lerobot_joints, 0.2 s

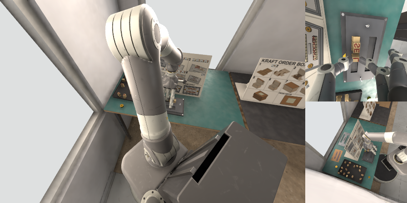R joints 3 20 -57 122 -1 70 143, 287 -304 60, -11 15 -98, -59 79 18, 15, tips 0 -21 175, 30 100 175, 0 17 178, -30 100 175. Torso joints 618. Base. Head -42 54. Camera -6 107 678, 43 -40 -81, -68 -74 0
{"j1.pos": 2.8, "j2.pos": 20.1, "j3.pos": -57.2, "j4.pos": 121.7, "j5.pos": -1.3, "j6.pos": 69.7, "j7.pos": 143.4, "grip.pos": 10, "thumb_x.pos": 0.0, "thumb_y.pos": -21.0, "thumb_z.pos": 175.4, "index_x.pos": 30.3, "index_y.pos": 100.0, "index_z.pos": 174.5, "middle_x.pos": 0.0, "middle_y.pos": 17.1, "middle_z.pos": 177.8, "ring_x.pos": -30.3, "ring_y.pos": 99.9, "ring_z.pos": 174.6, "t1.pos": 618.2, "forward.pos": 0.0, "left.pos": 0.0, "turn_left.pos": 0.0, "pan.pos": -42.5, "tilt.pos": 54.1}

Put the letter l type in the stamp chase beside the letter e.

{"j1.pos": 2.6, "j2.pos": 20.8, "j3.pos": -57.6, "j4.pos": 121.4, "j5.pos": -0.8, "j6.pos": 70.5, "j7.pos": 145.3, "grip.pos": 0, "thumb_x.pos": 0.0, "thumb_y.pos": -12.0, "thumb_z.pos": 172.2, "index_x.pos": 30.3, "index_y.pos": 99.6, "index_z.pos": 174.7, "middle_x.pos": 0.0, "middle_y.pos": 3.2, "middle_z.pos": 172.3, "ring_x.pos": -30.3, "ring_y.pos": 99.5, "ring_z.pos": 174.8, "t1.pos": 618.2, "forward.pos": 0.1, "left.pos": 0.0, "turn_left.pos": 0.0, "pan.pos": -42.4, "tilt.pos": 54.1}
